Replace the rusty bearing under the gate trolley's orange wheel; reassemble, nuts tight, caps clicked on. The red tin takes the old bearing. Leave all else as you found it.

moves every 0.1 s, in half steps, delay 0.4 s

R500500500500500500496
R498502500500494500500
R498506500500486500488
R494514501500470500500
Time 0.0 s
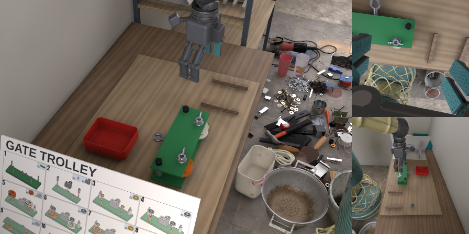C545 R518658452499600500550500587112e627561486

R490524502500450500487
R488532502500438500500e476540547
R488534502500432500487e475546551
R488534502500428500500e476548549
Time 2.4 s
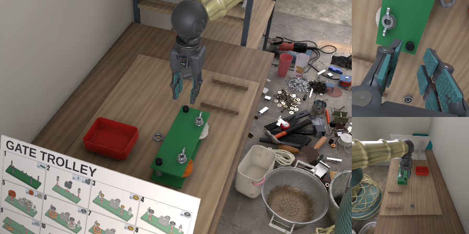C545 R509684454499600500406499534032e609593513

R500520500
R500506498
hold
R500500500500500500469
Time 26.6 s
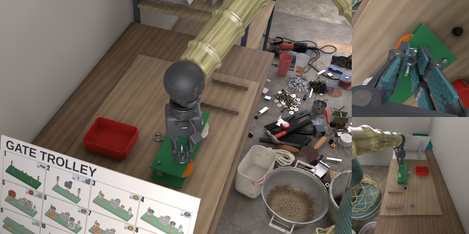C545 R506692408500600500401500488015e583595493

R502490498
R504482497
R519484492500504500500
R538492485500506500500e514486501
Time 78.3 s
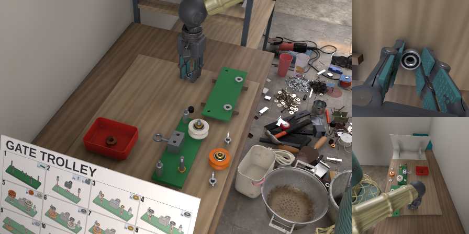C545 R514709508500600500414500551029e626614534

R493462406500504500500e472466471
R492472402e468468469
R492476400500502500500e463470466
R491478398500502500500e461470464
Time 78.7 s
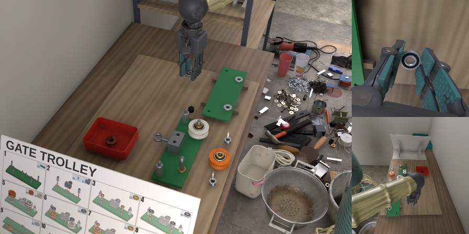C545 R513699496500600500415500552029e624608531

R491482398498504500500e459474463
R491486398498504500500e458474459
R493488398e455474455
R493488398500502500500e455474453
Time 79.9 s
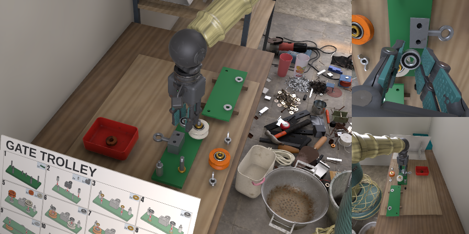C545 R508689429500600500419500558029e595590501

R497506462e482498477
R499504484e490502492
hold
hold
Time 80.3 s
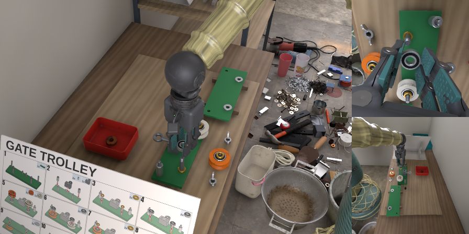C545 R507689410500600500420500559029e586588489

hold
R500512500
R500524500500498500500
R500534500
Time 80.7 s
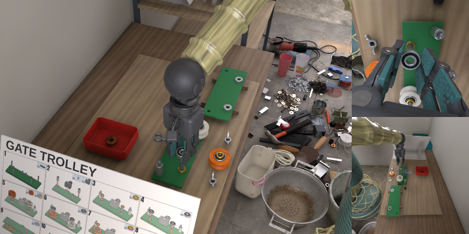C545 R507690408500600500420500559029e585588488

R502536500
R502536500
R502536500e486516501
R502546500e482522501
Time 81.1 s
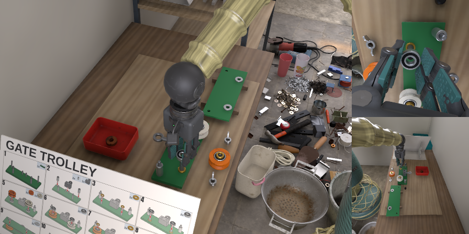C545 R507693408500600500419500559029e584589488

R502556500e477524498
R502550500e479522498
R502544502
R502534502
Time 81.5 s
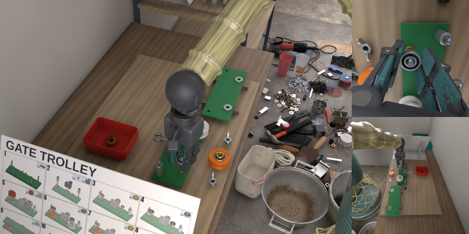C545 R507700408499600500419499559029e581591487

hold
hold
hold
R502508500
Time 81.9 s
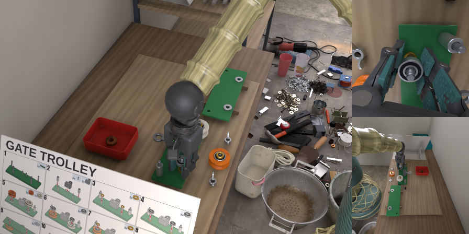C545 R507706408499600500419500559028e579594487

R500502500500500500513
R500500500
hold
hold
R500496500
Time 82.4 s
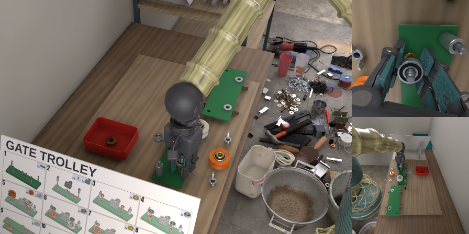C545 R507707408500600500419500559031e579594487

R500488500
R500478498
R500468498
R500462500
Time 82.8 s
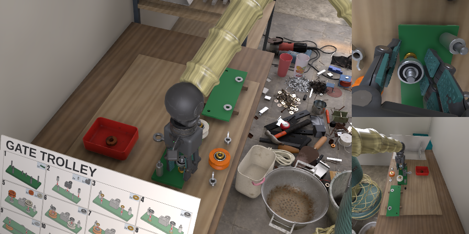C545 R507706408499600500419500559040e579594487

R500466500e511492504
R500474500
R500486500
hold
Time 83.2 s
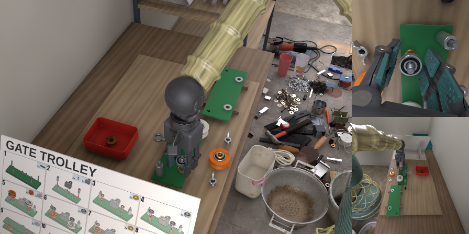C545 R507700408499600500419500559040e582591487

hold
R500500500500500498477
hold
hold
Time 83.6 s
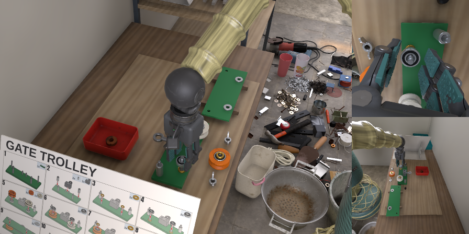C545 R507696408499600500419500559040e583590488

hold
hold
hold
R500508498
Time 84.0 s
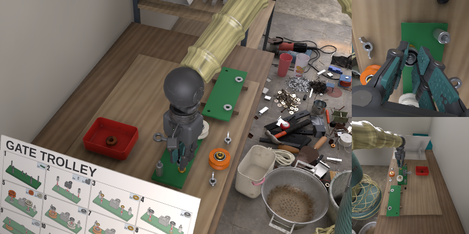C545 R507696408500600500419500559017e583590488

R500516498
R500524498
R500532498500500500500
R500540500
R500542500
R500540500e484518501
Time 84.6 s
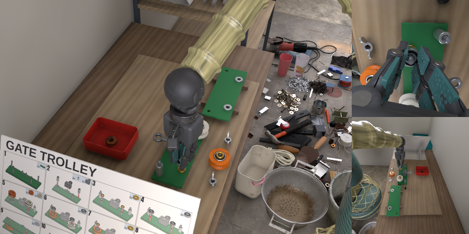C545 R507696408500600500419500559017e583590487

R500540498e484520501
R500540498e486518499
R500538498e486516499
R500530498e488512500
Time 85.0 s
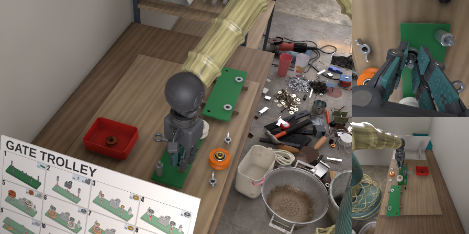C545 R507700408499600500419500559017e582591487

Re490512500
hold
hold
hold
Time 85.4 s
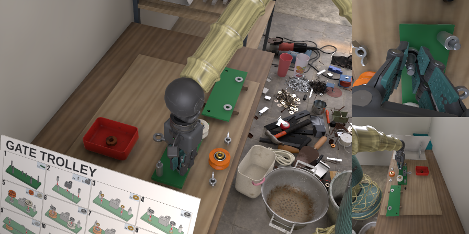C545 R507703408499600500419499559017e580592487

R500516500
R500504500500500498509
R500500500
hold
hold
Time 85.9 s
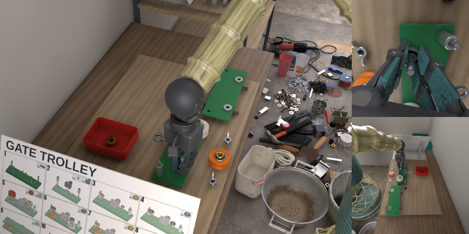C545 R507703408499600500419499559017e580592487

R500500500500500500503
R500486500
R502468500500498500514e512490508
R513444506500494500500e530482517
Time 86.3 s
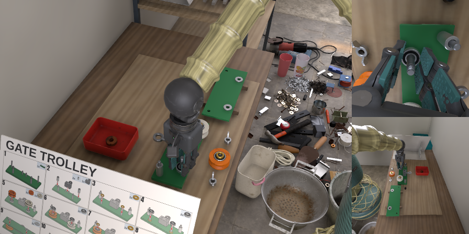C545 R507703408500600500419500559026e580592486

R531432513500490500517e545474524
R557450520500488500500e557476536
R579482530500488500517e561484546
R585516533500490500500e556496549
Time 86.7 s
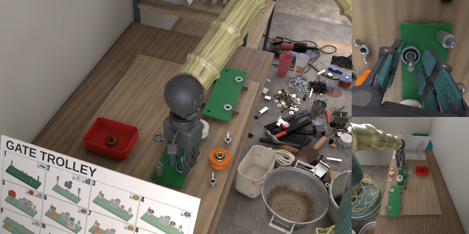C545 R507698408500600500418500558044e584590488

R583534531500490498508
R561536523500492498500
R535524514500494498500
R515512505
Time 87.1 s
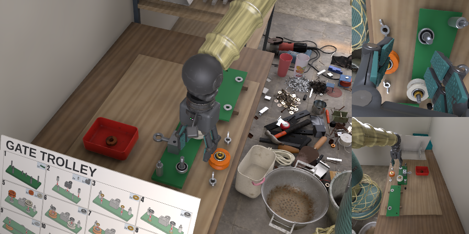C545 R520690414499600500414499551073e596586497

hold
hold
R500500500
R500502500
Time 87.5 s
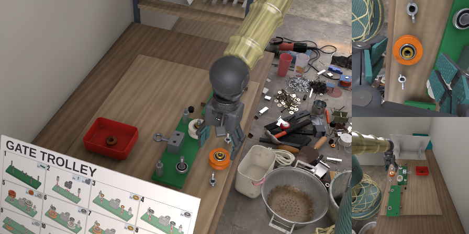C545 R532696418500600500411500546077e601587502

R500510500
R502522498500500500495
R502536498e482512499
R502546500e477516498
R500542500e481514497
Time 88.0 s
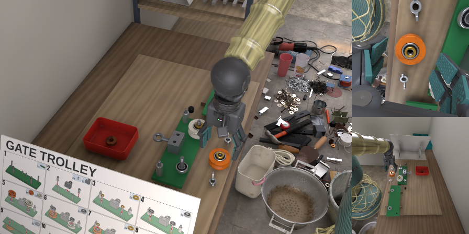C545 R532697418500600500411500546077e601587502

R500528498e487510498
R502512500e494504499
Re498500500
hold
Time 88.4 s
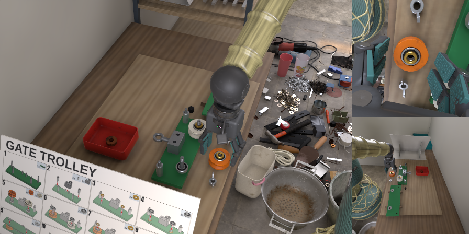C545 R532705418500600500411500546072e596590501

hold
R500500500500500500460
R500500500500500500460
R500500498500500500460
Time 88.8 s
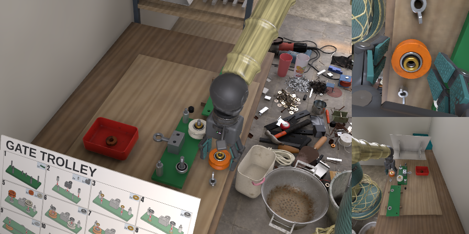C545 R532708418500600500411500546072e595591501

R500500498
hold
hold
hold
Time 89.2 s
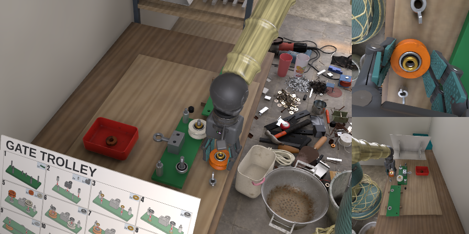C545 R532708418500600500411500546055e595591501

hold
R500486500
R498468500500502502500e516490501
R489440496502506502500e522482498
R474422491502508500500
R447428479500510498500
R423448469500512500500
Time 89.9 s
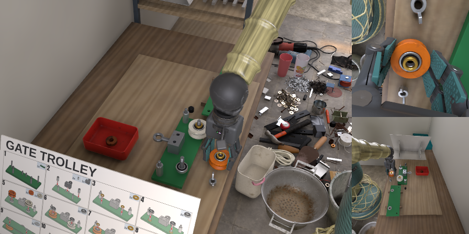C545 R532706418500600500411500546055e597589501

R410470466500512500500e447500453
R414486465500512500500e443510456
R434496475500510502500e457510463
R461500485
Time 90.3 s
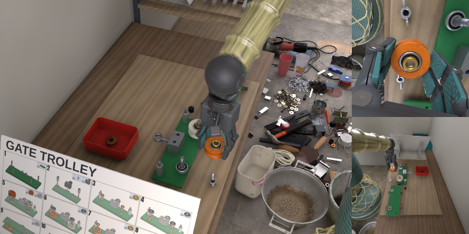C545 R524691415500600500415500552055e596585495

R482500491
hold
R500500500
hold
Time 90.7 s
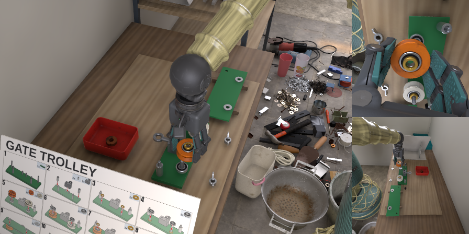C545 R509688409501600501419500558055e587587489

R500502500
R500514500500502500500
R502526502
R502538502
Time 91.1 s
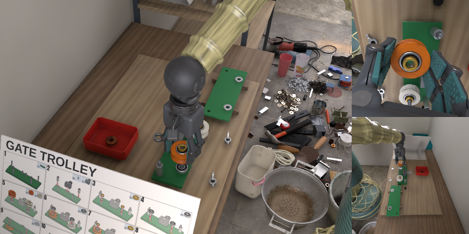C545 R507688408500600500419499558055e586587487

R500544500
R500542500e482520503
R500536500
R500530500
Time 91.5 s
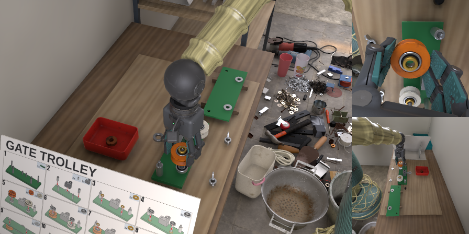C545 R507691408500600500419499559055e585588487

R502522498
R502512500
hold
hold
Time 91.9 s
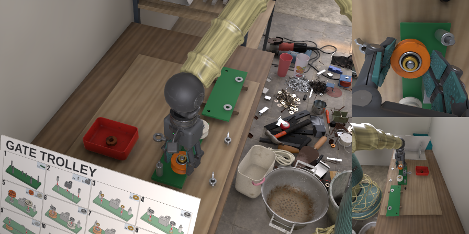C545 R507701408500600500419500559055e581592487

R500500500
hold
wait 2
R500500500500500500510
hold
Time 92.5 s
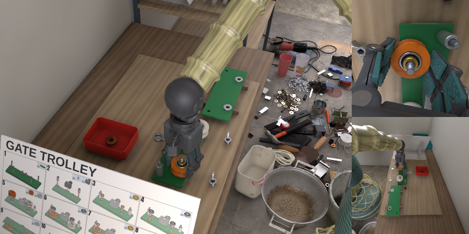C545 R507703408500600500419499559055e581592487

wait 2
R500496498
R500490498
R502482500
R502478500500500500497
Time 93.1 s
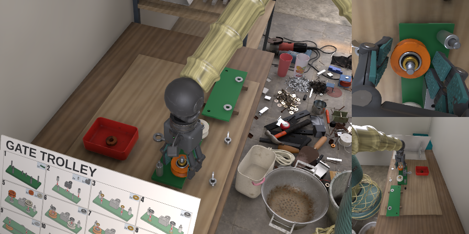C545 R507703408500600500419499559065e580592487

R500480500
hold
hold
R500500500500500500460
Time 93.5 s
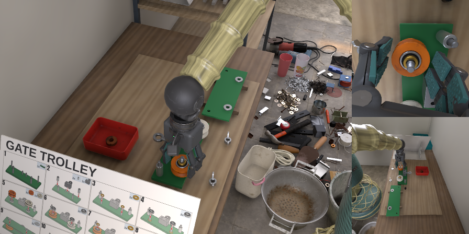C545 R507701408500600500419500559065e581591487

R500500500500500500460
R500500500500500500460
R500500500500500500474
hold
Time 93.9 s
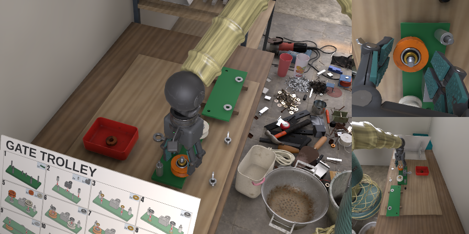C545 R507698408500600500419500559062e582590487

hold
hold
hold
R502508500
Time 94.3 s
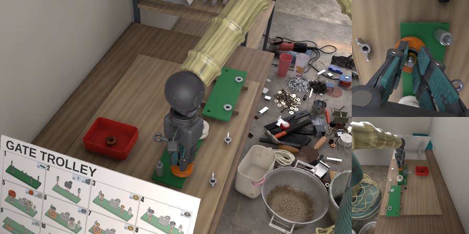C545 R507698408500600500419500559017e582590487

R502516500
R502526500500500498500
R502532500
R502532500e487518504
hold
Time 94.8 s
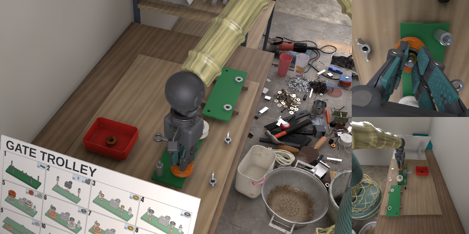C545 R507699408499600500419499559016e582590487

hold
hold
R502516500
R502502500500500498513
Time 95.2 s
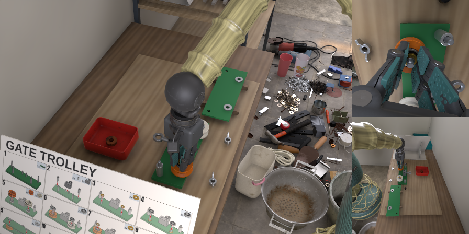C545 R507699408499600500419499559016e582591487

R502500500
R500500500
hold
R500498498
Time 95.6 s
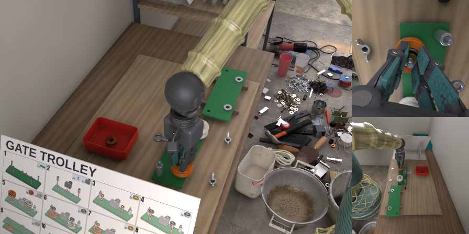C545 R507699408500600500420500560017e582591487

R500486500500498500500
R503472504500498500509
R510456521500496500500e528488519
R517444539500494500518e545488536
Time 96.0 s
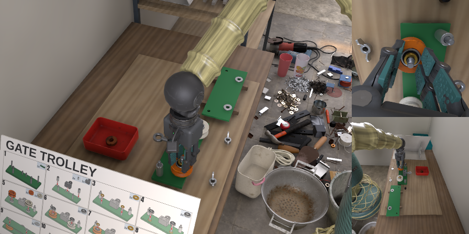C545 R507699408500600500420500559029e582591487

R528452564500492500500e559492554
R537470581500490500509e567500565
R543488590500490500500e570506569
R543498592502490500510e569512567
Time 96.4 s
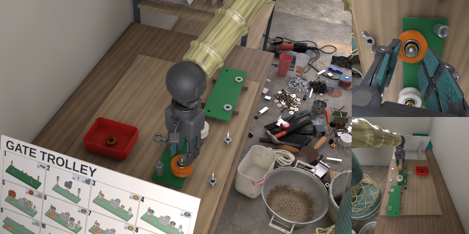C545 R508692411500600500418500557042e585589489

R543504590502490498500e567518565
R543508590500490498510e568522563
R541512590500492500500e570524560
R541516590502492500509e567528557
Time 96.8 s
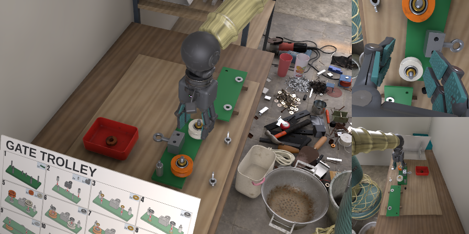C545 R516686429499600500414500551061e600588502

R541518588502490500500e569530552
R541520588502490498510e568532550
R543520588500492498500e570534548
R540524586500492500509e571536546
